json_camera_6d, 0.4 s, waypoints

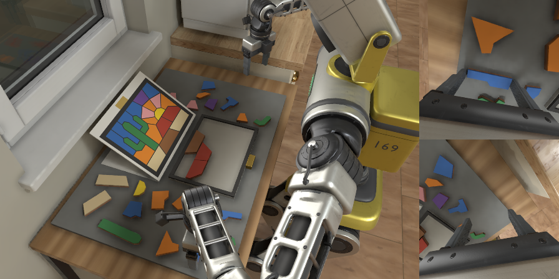R 162 -256 1168, 0 67 75, 76 -48 43, 81. L -25 268 844, -1 66 75, 27 -72 64, 98. Base. Camera 839, 0 -66 -75
{"right": {"position": [0.162, -0.256, 1.168], "rotation": [-0.648, -0.569, 0.506, 0.762, -0.482, 0.433], "gripper": 0.081}, "left": {"position": [-0.025, 0.268, 0.844], "rotation": [-0.964, -0.204, 0.170, 0.265, -0.719, 0.642], "gripper": 0.098}, "base": [0.000, 0.000, 0.000]}

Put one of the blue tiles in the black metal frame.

{"right": {"position": [0.162, -0.256, 1.168], "rotation": [-0.648, -0.569, 0.506, 0.762, -0.482, 0.433], "gripper": 0.081}, "left": {"position": [-0.025, 0.268, 0.844], "rotation": [-0.964, -0.205, 0.170, 0.266, -0.719, 0.642], "gripper": 0.091}, "base": [0.000, 0.000, 0.000]}
